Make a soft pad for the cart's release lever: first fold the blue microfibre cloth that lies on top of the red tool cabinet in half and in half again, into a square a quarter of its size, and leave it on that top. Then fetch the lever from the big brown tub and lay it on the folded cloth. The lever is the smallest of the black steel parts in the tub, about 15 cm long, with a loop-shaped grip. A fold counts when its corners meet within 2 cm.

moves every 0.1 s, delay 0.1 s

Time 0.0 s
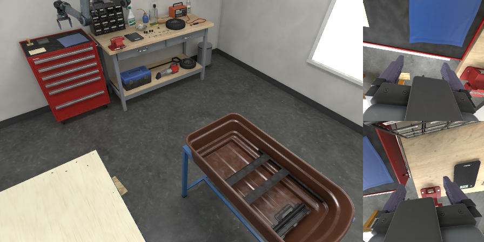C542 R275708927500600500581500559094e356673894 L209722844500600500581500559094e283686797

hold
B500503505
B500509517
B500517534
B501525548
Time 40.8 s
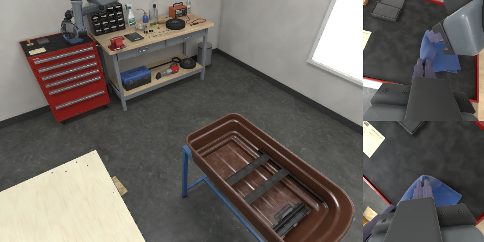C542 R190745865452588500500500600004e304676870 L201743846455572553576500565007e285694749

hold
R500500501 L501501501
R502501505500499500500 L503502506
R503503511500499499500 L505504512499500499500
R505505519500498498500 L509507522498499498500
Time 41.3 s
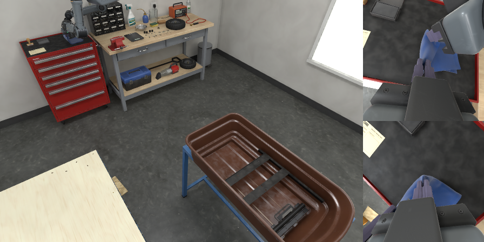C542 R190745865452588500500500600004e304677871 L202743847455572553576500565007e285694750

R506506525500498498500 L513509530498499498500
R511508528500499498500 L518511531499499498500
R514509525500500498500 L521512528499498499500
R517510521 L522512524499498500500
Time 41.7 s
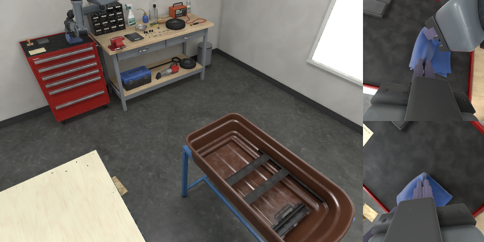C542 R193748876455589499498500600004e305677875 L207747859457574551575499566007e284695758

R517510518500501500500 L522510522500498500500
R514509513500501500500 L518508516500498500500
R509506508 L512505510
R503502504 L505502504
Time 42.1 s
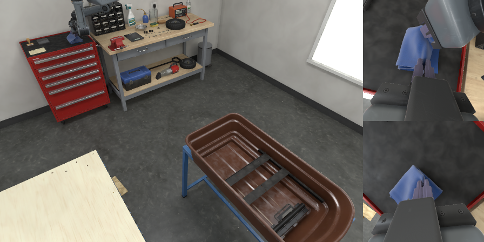C542 R200752884456590500499500600004e311681878 L216752868455575549574500568008e285695765

hold
hold
R500500500
L500500500
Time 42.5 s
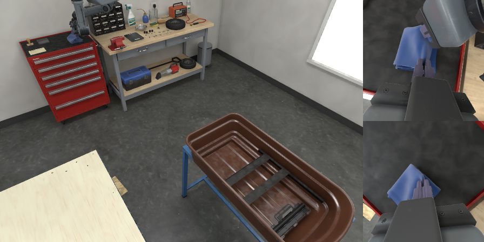C542 R201753885456590500500500600004e312681879 L217752870455575549573500568008e286695766

hold
Re499498506
Re499497511
R500498501500501500500 L500497500
R499491500500502498500 L499489499
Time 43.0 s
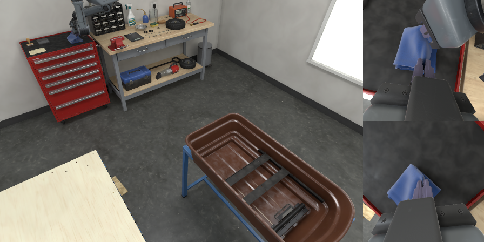C542 R201753885456590500500500600004e312681881 L217752870455575549573500568008e286695766

R498483499500503496500e495497502 L497479498500502499500
R496472499500505495500e493495500 L494465498500503499500
R498464501499506493500 L494453498499504500500
R501461502499506491500 L497450499499505500500
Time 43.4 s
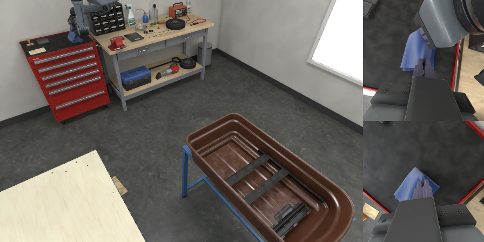C542 R200744885462592502506500600004e310680881 L216740869457575550576499566007e285695764

R506462505499506489500 L500450503500506500500
R513463509499505488500 L506450508500506500500
R519466512498504487500 L511452512500507500500
R523470515498504489500 L516458515500507500500
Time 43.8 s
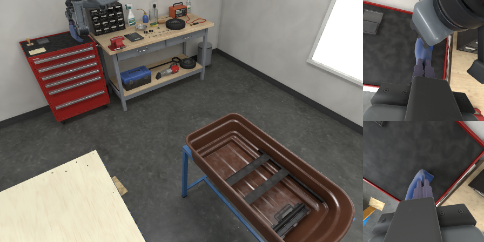C542 R204727888477597503514500599004e306677879 L217718871462575553581500558007e284695765

R526473515499504491500 L520465516500507500500
R529478516499505493500 L523470516500507500500
R527482516499504495500 L522475515500506500500
R521488512500503496500 L518483512500504499500
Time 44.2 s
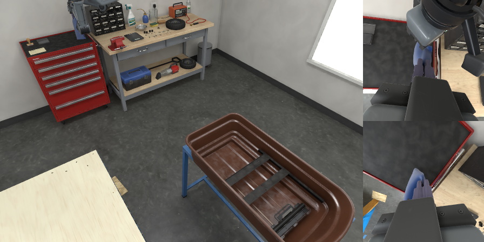C542 R216715895489599502520500598004e307678876 L226703878467575557587500549007e284695772

R513492508500503497500 L511488508500503500500
R507497504
hold
L501500499
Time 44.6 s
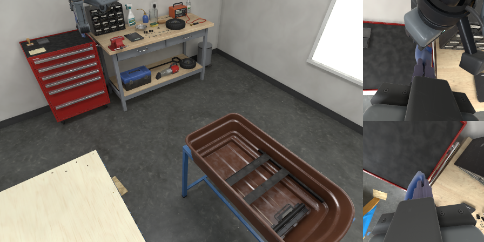C542 R220712898492600502523500597004e308679874 L230699881469575558589500546007e283694775

hold
hold
hold
hold
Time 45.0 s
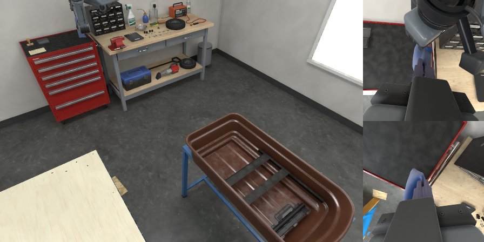C542 R221712898492600502523500597004e308679874 L230699881470575558589500546007e284694775

hold
hold
hold
hold
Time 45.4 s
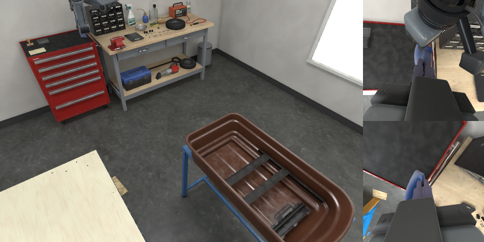C542 R221712898492600502523500597004e308679874 L230699881470575558589500546007e284694775

hold
hold
hold
hold
